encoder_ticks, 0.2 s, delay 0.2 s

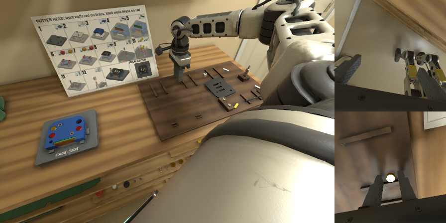R joints 91 70 -106 83 -87 75 -57, 446 -457 34, 0 0 -100, 93 -36 0, 29. L joints 105 83 -81 124 -74 109 -140, 310 342 224, 0 0 -100, -7 -100 0, 110. Torso joints 413. Base. Head -44 51. Camera 95 -53 431, 46 -43 -78, -69 -72 0
3089,2847,839,2988,1053,2903,1404,29,3246,2995,1128,3462,1204,3287,455,110,413,0,0,2048,1551,2628

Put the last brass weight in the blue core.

3077,2844,837,2987,1051,2889,1405,29,3246,2995,1127,3463,1204,3287,455,110,414,0,0,2048,1553,2627
